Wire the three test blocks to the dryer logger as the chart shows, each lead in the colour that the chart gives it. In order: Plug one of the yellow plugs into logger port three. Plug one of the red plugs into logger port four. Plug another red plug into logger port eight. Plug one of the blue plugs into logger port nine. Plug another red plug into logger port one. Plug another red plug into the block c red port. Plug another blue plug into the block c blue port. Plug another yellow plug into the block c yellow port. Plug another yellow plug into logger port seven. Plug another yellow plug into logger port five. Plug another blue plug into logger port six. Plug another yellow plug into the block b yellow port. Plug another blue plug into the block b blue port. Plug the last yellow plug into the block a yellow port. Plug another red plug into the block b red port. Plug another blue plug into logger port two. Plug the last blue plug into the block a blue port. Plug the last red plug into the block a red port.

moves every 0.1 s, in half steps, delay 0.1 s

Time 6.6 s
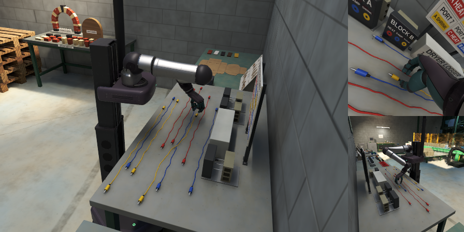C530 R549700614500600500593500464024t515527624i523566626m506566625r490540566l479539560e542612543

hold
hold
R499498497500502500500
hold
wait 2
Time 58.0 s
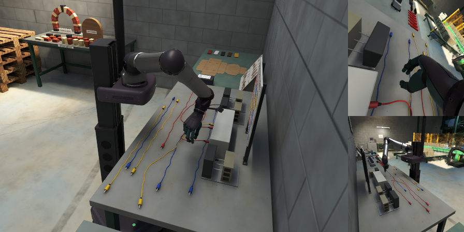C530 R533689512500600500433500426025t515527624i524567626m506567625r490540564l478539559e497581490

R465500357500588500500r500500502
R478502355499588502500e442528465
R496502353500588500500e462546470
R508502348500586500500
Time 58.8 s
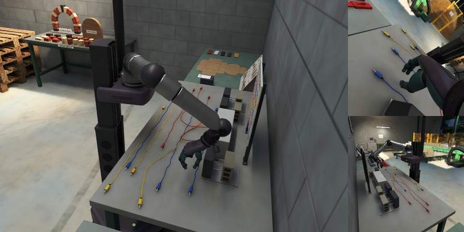C530 R530691465499600501401499510025t515527624i524567626m506567625r490540566l479539560e487593482

R505558455498522499500
R501550479
R499532496
hold
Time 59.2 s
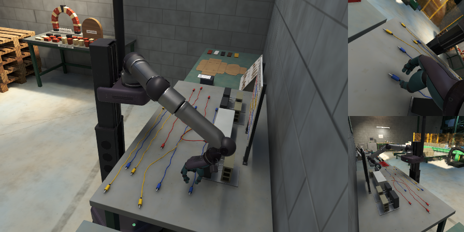C530 R532702454499600501404499528025t515527624i524567626m506567625r490540566l479539560e492607483

hold
hold
hold
R499498502
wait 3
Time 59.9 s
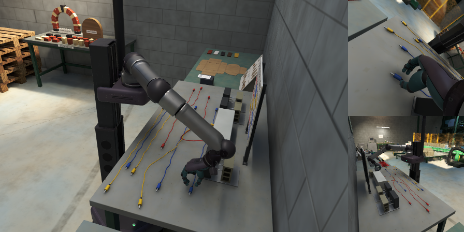C530 R532703454500600501404499528025t515527624i524567626m506567625r490540566l479539560e492608483

hold
R499498504
hold
hold
R499498504
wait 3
R497512503498500499500
R497524503
R497534503
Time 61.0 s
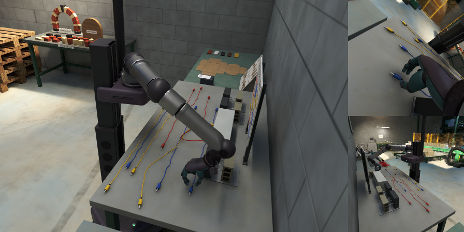C530 R532704454500600500404500528025t515527624i524567626m506567625r490540566l479539560e492608483

R499532502
R499524502
R499516504
hold
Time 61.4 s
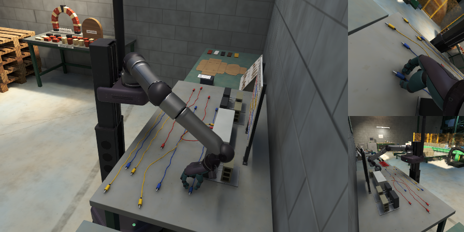C530 R532709454500600500404500528025t515527624i524567626m506567625r490540566l479539560e494612484

hold
hold
Rt500505500i500494500m500495500
hold
Rt500505500i500494500m500495500
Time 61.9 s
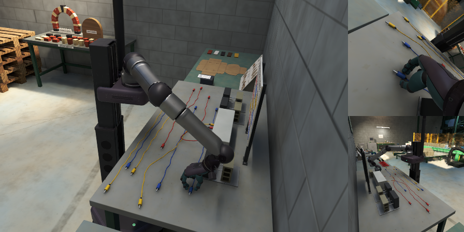C530 R532710454500600500404500528021t515529624i524564626m506564625r490540566l479539560e494612484

Rt500505500i500494500m500495500
Rt500505500i500494500m500495500
Rt500505500i500493500m500495500
R499502502t500500499i500499499m500495500
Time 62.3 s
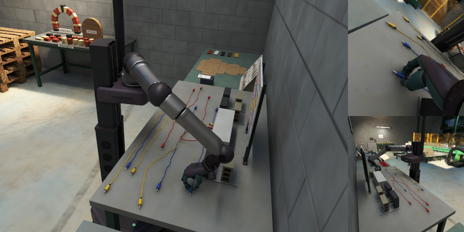C530 R532710454500600500404500528011t515533625i524559626m506558625r490540566l479539560e494612484

Rm500495500
Rt501505499i499495499m500499500
Rt501512497i499491498m500498498r500500499l500500499
Rt502518495i498489497m499496497r500500497l500500497
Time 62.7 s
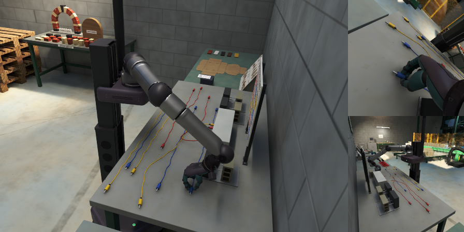C530 R532710454500600500404500528010t515532625i524558626m507555626r490540566l479539560e494612484

Rt502521493i498488496m499493496
R499498502m499492496r500500497
R499490502r500500497l501501498
R497480501l501501498
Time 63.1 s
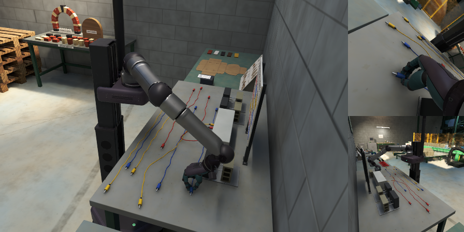C530 R532710454500600500404500528008t514534624i525556626m506556625r490540562l479539557e494612484

R497466501r500500497l501501498
R496454505500496500500r500500497l500500498
R494444513500490500500
R488440528500478500500r500501497l500500498
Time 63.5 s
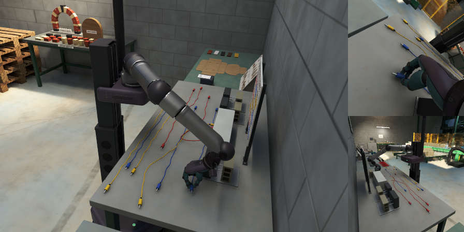C530 R532704454500600500404500527008t513534624i525556626m506556625r490540559l479540554e492606483

R480440552500466500500
R471450579500452500500
R458464604500436500500r500501499l500501499
R454482620500424500500
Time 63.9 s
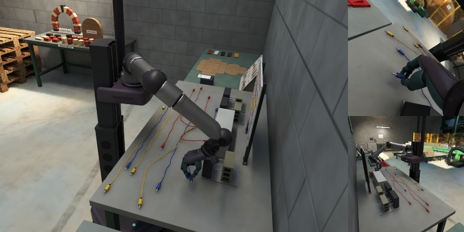C530 R529695463500600499400500505008t513534624i525556626m506556625r490541557l479540552e485592482

R452494625502416501500e480436510
R461500626502414501500r499501499l500501499e495450513
R470504625502412501500e511462517
R483504628500412500500e533470522
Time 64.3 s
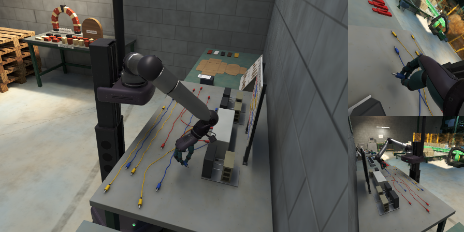C530 R522694481500600499407500463008t513534624i525556626m506556625r490542556l478542552e483583483

R494506629502412501500e550482526
R507506634502412501500e567494532
R521506636502416501500e584506539
R529506631500424500500e591516544
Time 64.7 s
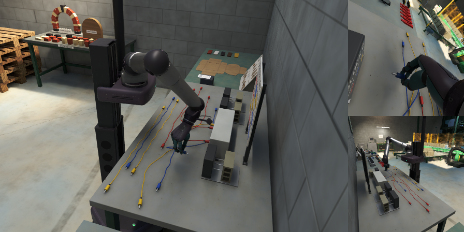C530 R521695506500600500443500418008t513534624i525556626m506556625r490542556l478542551e494580489

R533506619500438500500e589520548
R530506597501456498500e574522543
R523504574501474498500e556520534
R515502548
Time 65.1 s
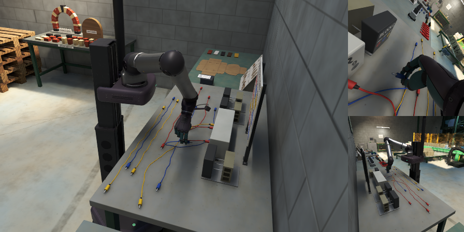C530 R527696525500600500475500403008t513534624i525556626m506556625r490542556l478542551e508583497

hold
hold
hold
hold
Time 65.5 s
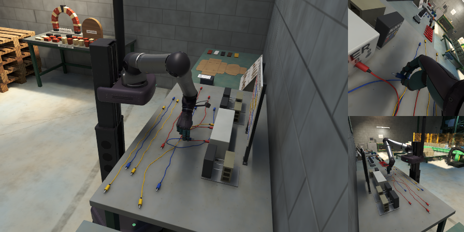C530 R529696530500600500478500402008t513534624i525556626m506556625r490542556l478542551e510584498

hold
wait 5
R498500499
hold
hold
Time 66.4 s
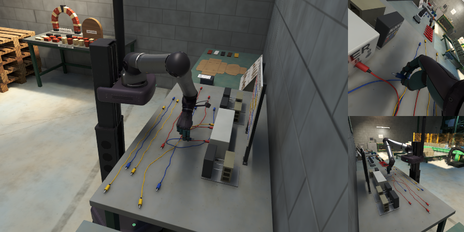C530 R529697530501600500478500402008t513534624i525556626m506556625r490542556l478542551e510584498

R517506493500512500500
R536512487499526502500
R560518480499536502500
R571518478499538502500
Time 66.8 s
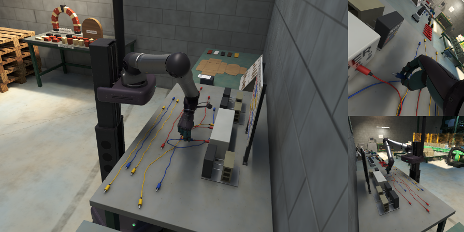C530 R531697528500600500472500404008t513534624i525556626m506556625r490542556l478542551e511586498

R571514478500530500500e516530503
R562508481500518500500
R547504487501510498500
R536500489
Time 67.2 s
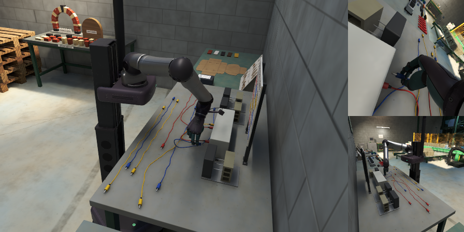C530 R544700524499600500454500411008t513534624i525556626m506556625r490542556l478542551e514591499

R526500492
R521498495
hold
hold
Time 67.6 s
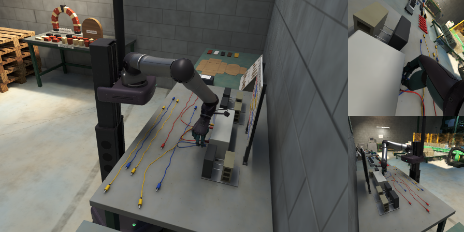C530 R549701523500600500453500412008t513534624i525556626m506556625r490542556l478542551e515591500

hold
hold
hold
R505500498t504521493i496488495r500501500
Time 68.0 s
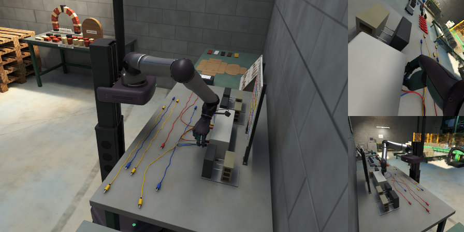C530 R549700523500600500453500412008t513534624i525556626m506556625r490542556l478542551e515591500

R510500497t504522492m500491495
R516498497
R518496498
R522496497
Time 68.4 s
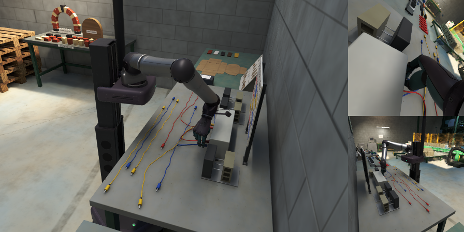C530 R551700523500600500453500412007t512534624i523556626m507556625r490543556l478542551e516592501

R520496498
R524496498
R526496498
R524496498
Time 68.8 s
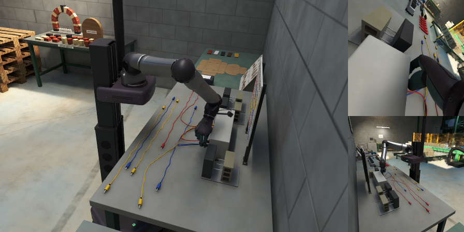C530 R553700522499600500453500412007t510535624i523556626m507556625r490543556l478542551e517592502

hold
hold
hold
R503500503t503511497i499493498m499495498
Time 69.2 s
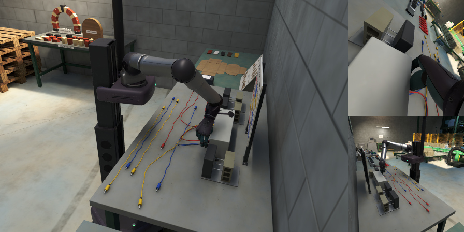C530 R554700522499600500453500412007t510535624i523557626m507557625r490543556l478542551e517592502

R492502504t500499500i500499500m500499500
R492502506t500498500i500502500m500502500
R490500505t500496500i499504500m501504500
R485490506t501491500i500513500m500509500r500499502l500499501
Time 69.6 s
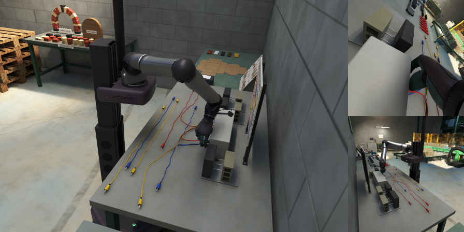C530 R553700523500600500453500412012t510533624i524560627m507559625r490543556l478542551e517592501

R472476507t503492500i500511498m500509500r500497503l501498505e486486491
R449458512500502500500t504496500i500506498m499506500r500498506l500499503e474470485
R426450517500508500500t503500500i500499499m499501500r500499504l501498505e466464482
R407452519500528500500l501499504
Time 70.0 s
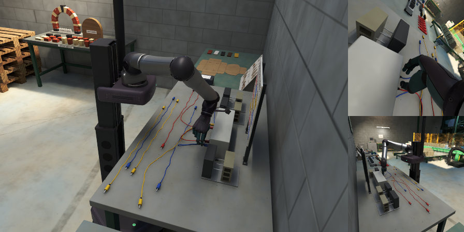C530 R546695525500600500452500412027t514526624i523569625m506567625r490540561l478540555e513587499

R394464518499552502500r500500502
R395476517499570502500i500499500r500500502
R400486514501580503500t501500500r500500502l500500502
R407494512502584501500r500500502e444508460
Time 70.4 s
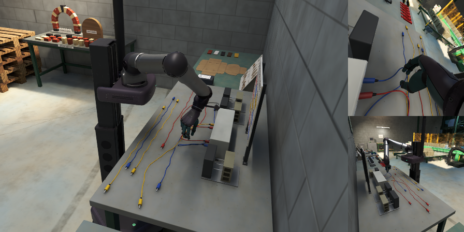C530 R529690528500600500425500434025t514527624i523567625m506566625r490541563l479539558e505584495

R411498512500586500500r500500502e438510458
R411502512500584500500r500500502e430512457
R413506512500584500500e422510456
R409514513502584501500
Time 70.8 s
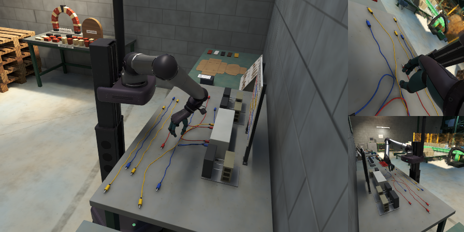C530 R514690529501600499402500478025t515527624i523567625m506566625r490540566l478539560e494585487

R409522513502580501500
R420538511502568501500
R437552510502552501500
R462556506502532501500
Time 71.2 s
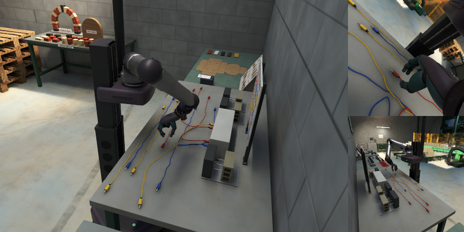C530 R500696531500600500402500520025t515527624i523567625m506566625r490541566l478539560e481588481

R482550504500516500500
R495532502
hold
R497504501
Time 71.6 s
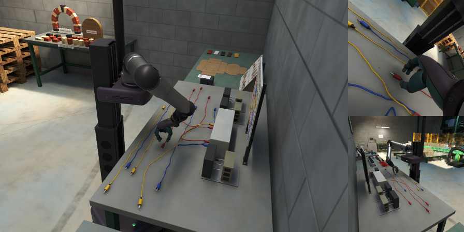C530 R498703531500600500404500527025t515527624i523567625m506566625r490541566l478539560e481593480

hold
hold
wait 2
R499512502
R497526503499502502500e507530498
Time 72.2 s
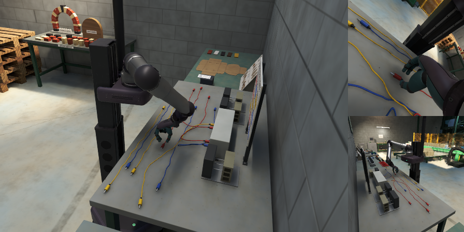C530 R498703531500600500404500527025t515527624i523567625m506566625r490541566l478539560e481593480

R497534503
R497534501
R499526502
R499518502
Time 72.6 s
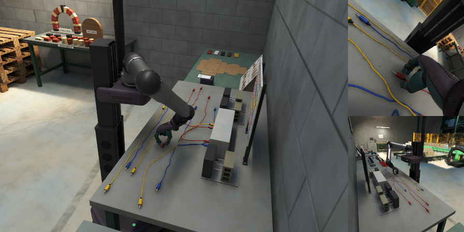C530 R498709532499600500404499528025t515527624i523567625m506566625r490541566l478539560e482599480

hold
hold
hold
Rt500504500i500495500m500495500
hold
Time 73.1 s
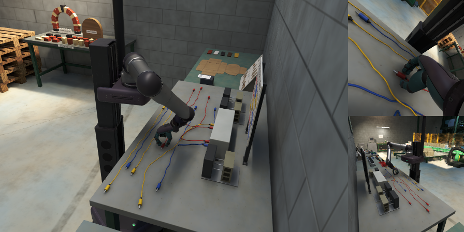C530 R498710532499600500404499528024t515527624i523566626m506565625r490541566l478539560e483599480

Ri500495500m500495500
Rt500504500i500494500m500495500
Ri500494500m500495500
Rt500503500i500494500m500495500
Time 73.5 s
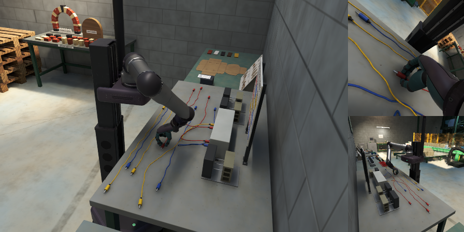C530 R498710532499600500404499528013t515532624i524560626m506559625r490541566l478539560e483599480

R500502500t500499500m500495500
Ri500499499m500495500
Rm500497500
Rt501508498i499495498m500499498l500500499
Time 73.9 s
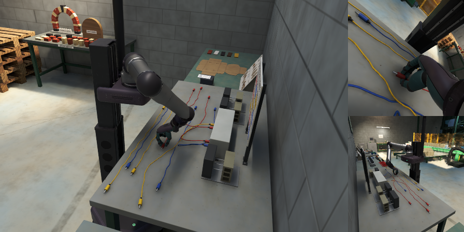C530 R498710532499600500404499528011t515530624i524558626m506554626r490541566l478539560e483599480

Rt501515496i499492498m500497497r500500497l501500497
Rt502519494i498490497m500494496
R497498501r500500497
R497490501i498490497m499493497r500500497l501500498
